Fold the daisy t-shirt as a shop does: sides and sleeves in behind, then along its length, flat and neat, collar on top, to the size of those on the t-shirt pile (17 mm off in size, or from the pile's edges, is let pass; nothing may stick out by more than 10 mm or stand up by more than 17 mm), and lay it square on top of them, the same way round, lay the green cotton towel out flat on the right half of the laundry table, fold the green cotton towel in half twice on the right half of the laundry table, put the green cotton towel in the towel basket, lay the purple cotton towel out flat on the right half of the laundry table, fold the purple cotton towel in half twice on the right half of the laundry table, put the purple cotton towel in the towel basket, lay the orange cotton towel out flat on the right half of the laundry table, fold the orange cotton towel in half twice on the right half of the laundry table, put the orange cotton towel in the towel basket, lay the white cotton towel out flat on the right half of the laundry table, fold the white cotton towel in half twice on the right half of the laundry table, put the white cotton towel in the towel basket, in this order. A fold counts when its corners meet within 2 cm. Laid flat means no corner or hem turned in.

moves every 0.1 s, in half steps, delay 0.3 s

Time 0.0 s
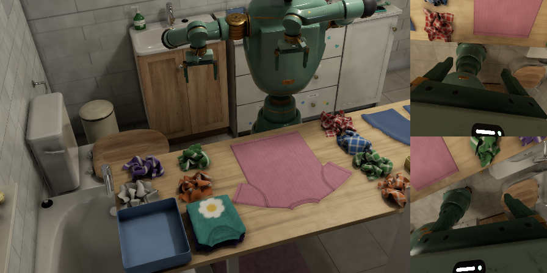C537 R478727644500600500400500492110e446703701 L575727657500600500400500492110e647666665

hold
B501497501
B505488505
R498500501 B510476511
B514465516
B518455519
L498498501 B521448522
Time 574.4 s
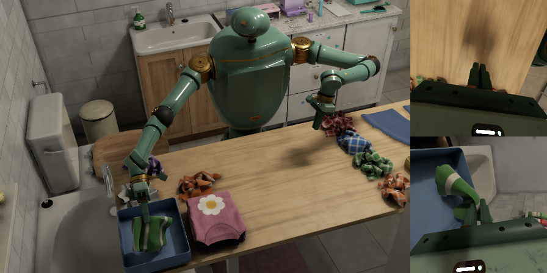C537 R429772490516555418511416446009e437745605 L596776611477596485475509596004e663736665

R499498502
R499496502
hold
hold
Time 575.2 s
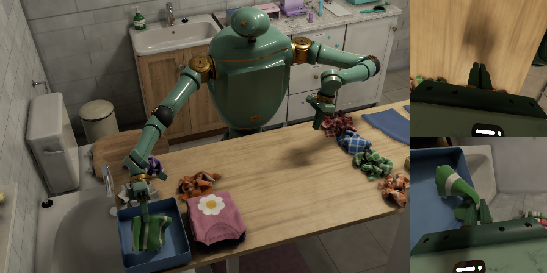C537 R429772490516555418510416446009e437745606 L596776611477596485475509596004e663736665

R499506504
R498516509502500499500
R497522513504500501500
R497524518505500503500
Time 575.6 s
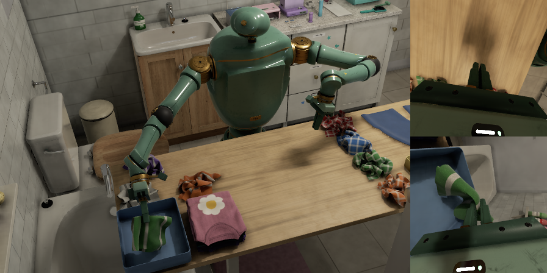C537 R429772490516555418510416446009e437745606 L596776611477596485475509596004e663736665

R496526524507500502500
R497528528509500502500
R499528527511500501500
R497530528511498501500
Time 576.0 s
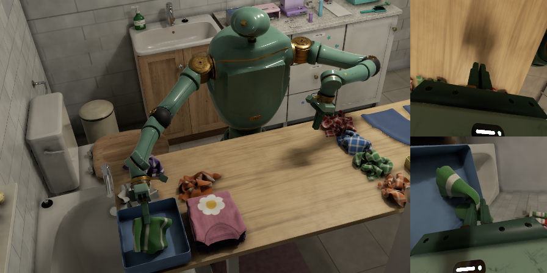C537 R428777493515558420511418444009e435747608 L596776611477596485475509596004e663736665

R497528526511498501500
R494526524511500503500
R495522520509500504500
R497516513507500502500
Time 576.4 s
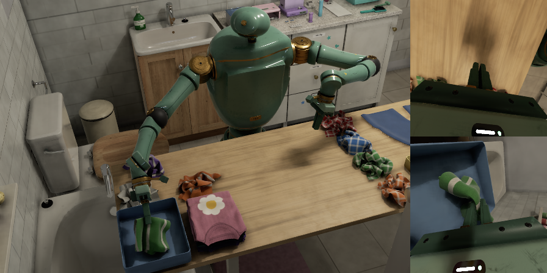C537 R428783499515563424512423438009e430750612 L596776611477596485475509596004e663736665

R498508507
R499502502502500499500
hold
hold
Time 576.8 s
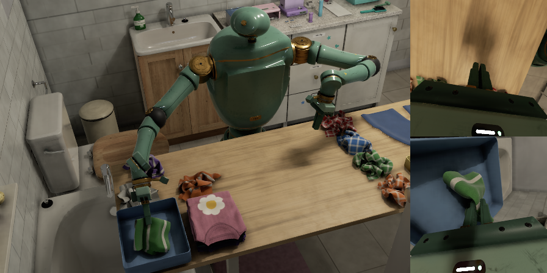C537 R427788502514568428513427433009e429751614 L596776611477596485475509596004e663736665

hold
R498500509
R497500518502500501500
R492502525504500501500
R491504527506500500500e474492520
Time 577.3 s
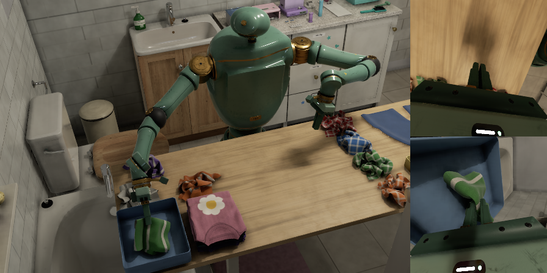C537 R427788502514568428513427433009e429751613 L596776611477596485475509596004e663736665

R492508529509500502500
R494510529511500501500
R494512531513498503500
R494512531513498503500
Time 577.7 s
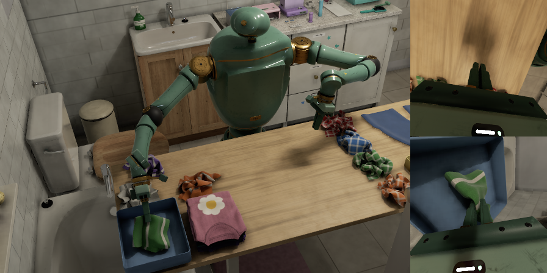C537 R425789507513571431514430430009e423750618 L596776611477596485475509596004e663736665

R496512524511500503500
R498508515509500502500
R498504509
hold
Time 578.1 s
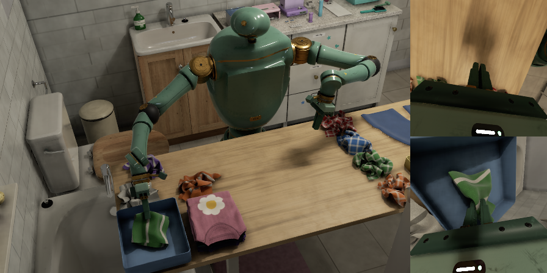C537 R424791513513576437515436425009e421749620 L596776611477596485475509596004e663736665

hold
hold
hold
R500504500504500501500
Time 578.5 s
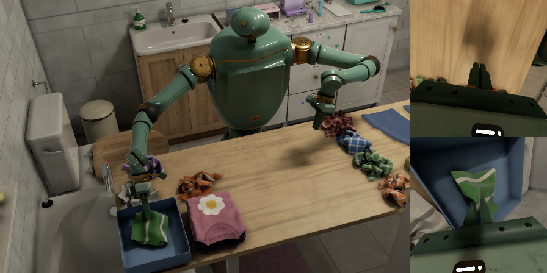C537 R424793515512579440515439423009e420749621 L596776611477596485475509596004e663736665

R501512502507500502500
R502520506511500501500
R498524507513500503500
R499526504514500504500
R501524502513500503500
